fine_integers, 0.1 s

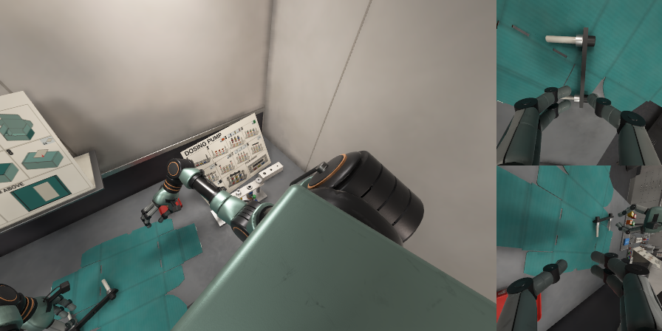R 556 -55 150, 6 70 -71, 6 71 71, 34, tips 0 -26 145, 12 25 146, -12 25 146. L 532 285 80, -7 -1 -100, -100 -3 7, 23, tips 0 21 146, 12 -20 146, -12 -20 146. Base. Head -50 50. Camera 104 -59 816, 41 -49 -77, -77 -64 0
55571,-5539,15018,1286,28707,11855,3416,0,-2634,14497,1151,2505,14621,-1152,2479,14631,53153,28459,8030,22137,-21553,-690,2337,0,2071,14564,1152,-1986,14646,-1152,-1966,14637,0,0,0,-8738,8717

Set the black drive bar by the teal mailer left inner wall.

55566,-5527,15026,1281,28705,11859,3384,0,-2592,14471,1151,2474,14605,-1152,2430,14652,52889,28295,7316,22066,-21488,-711,2388,0,2066,14565,1151,-2020,14656,-1152,-1999,14646,-3,-3,-3,-8730,8718
